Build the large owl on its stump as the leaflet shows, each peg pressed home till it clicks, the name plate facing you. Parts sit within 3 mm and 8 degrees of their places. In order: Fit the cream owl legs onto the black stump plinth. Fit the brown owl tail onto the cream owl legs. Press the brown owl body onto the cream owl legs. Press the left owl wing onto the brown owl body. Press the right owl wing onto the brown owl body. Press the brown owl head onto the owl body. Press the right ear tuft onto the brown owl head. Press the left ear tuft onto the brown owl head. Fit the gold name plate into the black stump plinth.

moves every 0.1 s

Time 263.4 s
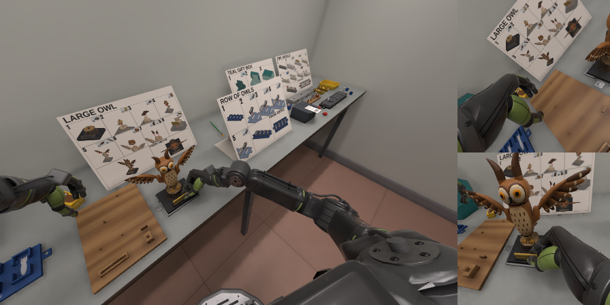C543 R462629334439570463445496584000t515538624i516553626m506545564r490542558l479541553e573611302 L397600308501600500537500407041t515481624i524425625m506425625r490459566l478461559e368540218

R501502500
R501502499
hold
hold
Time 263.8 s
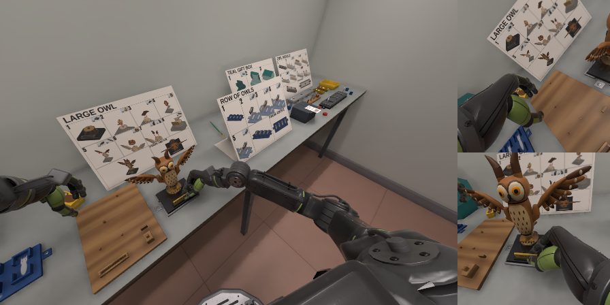C543 R462629334439570464445496584000t515538624i516553626m506545564r490542558l479541553e573612302 L397600308501600501537500407041t515481624i524425625m506425625r490459566l478461559e368540218

Rt501507498i501494498m500500501
Rt500502499i500498499m500500501
Rt500499500i500501500m500500499
Rt500497500i500503500m500500499
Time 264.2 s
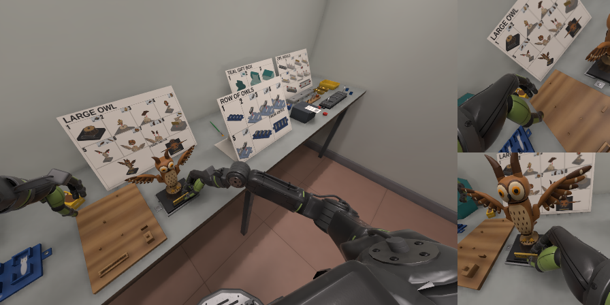C543 R462630334439570463445496584000t515537624i516554626m506545564r490542558l479541553e573612302 L397600308501600501537500407041t515481624i524425625m506425625r490459566l478461559e368540218

Rt500495500i499504500
Rt500494500i499507499m500498503r500500502l500499502
Rt500498500i499505500m500498504l500499504
Ri500503500m500500503r500497504l500499503
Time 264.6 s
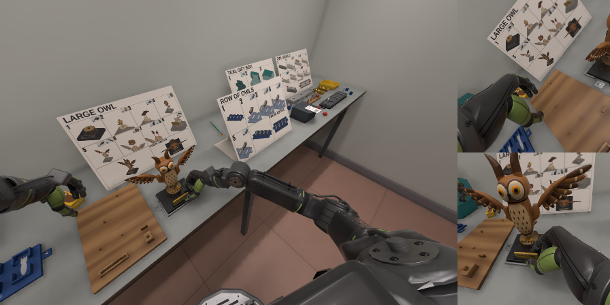C543 R462630334439570463445496584004t515532624i516560625m506543567r490542559l478540554e573612301 L397600308501600501537500407041t515481624i524425625m506425625r490459566l478461559e368540218

Rm500500507r500498504
Rt500501500i500499500r500498504l500500502
R501498500i499500500m500500505r500500502
R504491502r500500502
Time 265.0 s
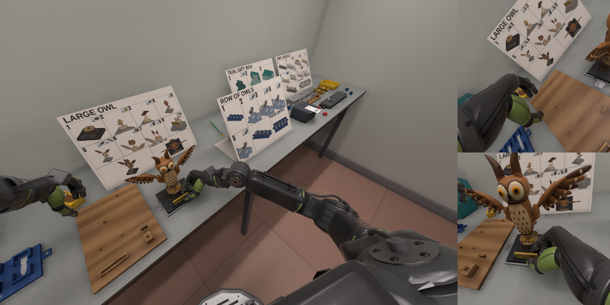C543 R462629334439570463445496584003t515534624i515560626m506543574r490540564l478540557e573612302 L397600308501600501537500407041t515481624i524425625m506425625r490459566l478461559e368540218

R510481503t500496500i500504500r500500502l501500502
R522474503t500492500i500508500
R533473502t500496500i500504500
R537476501t500487500i500513500
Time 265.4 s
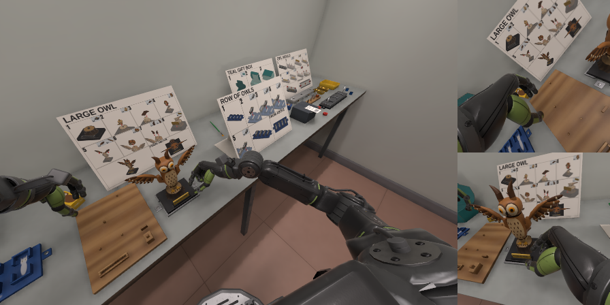C543 R472618335439570464446496584012t515528624i516566626m506543574r490540566l479539559e581606303 L397600308501600501537500407041t515481624i524425625m506425625r490459566l478461559e368540218

R535481499t500496500i500503500e533478497
R528485499t500486500i500513500
R521489500t500498500i500502500
R514493499t500490500i499510500
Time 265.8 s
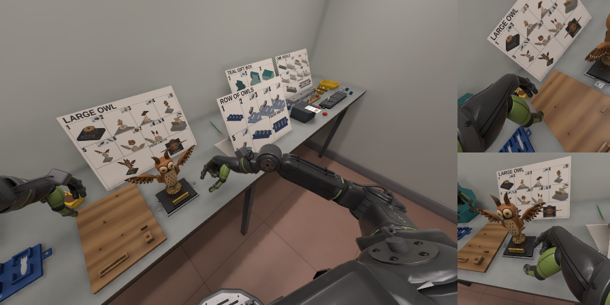C543 R483613335439570464446496584027t515518625i515576626m506543574r490540566l479539559e593598301 L397600308501600501537500407041t515481624i524425625m506425625r490459566l478461559e368540218

R510495499
R506497499
Rt500497500
hold
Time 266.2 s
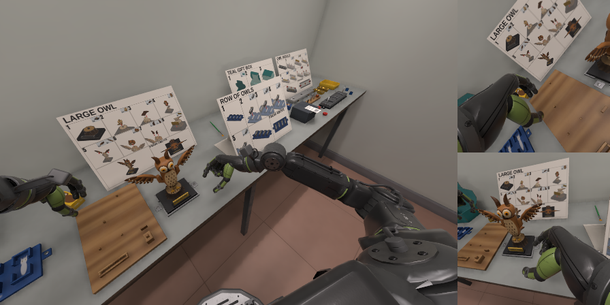C543 R485612335439570464445496584037t515511625i515582626m506543574r490540566l479539559e596596300 L397600308501600500537500407041t515481624i524425625m506425625r490459566l478461559e368540218

R500499499
hold
hold
hold
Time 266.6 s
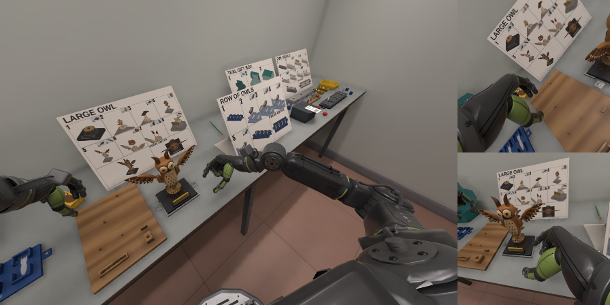C543 R485612335439570464445496584037t515511625i515582626m506543574r490540566l479539559e596596300 L397600308501600500537500407041t515481624i524425625m506425625r490459566l478461559e368540218

hold
hold
hold
hold
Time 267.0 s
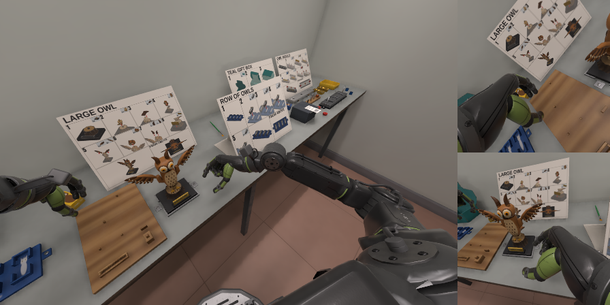C543 R485612335439570464445496584037t515511625i515582626m506543574r490540566l479539559e596596300 L397600308501600500537500407041t515481624i524425625m506425625r490459566l478461559e368540218

done
